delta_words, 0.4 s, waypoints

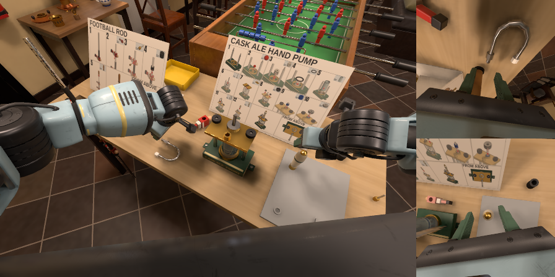R 294 447 299, 8 88 46, 98 0 -18, 56. L -172 528 410, -36 90 23, -51 1 -86, 40. Base. Camera 580, 0 81 59, 100 0 0

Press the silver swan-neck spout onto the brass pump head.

R down 3 tipaway 0 L down 5 tipaway 0 B500500500
